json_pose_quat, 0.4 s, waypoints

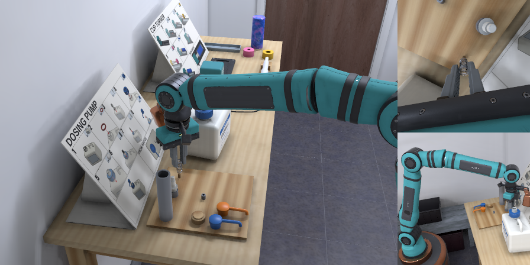R 790 -35 73, 0 0 -100, 51 86 0, 16. Camera 297 756 815, 39 -72 -57, -88 -47 -1
{"arm": {"position": [0.790, -0.035, 0.073], "rotation": [0.001, 0.265, 0.964, -0.001], "gripper": 0.016}}

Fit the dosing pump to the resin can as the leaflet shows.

{"arm": {"position": [0.790, -0.044, 0.233], "gripper": 0.014}}
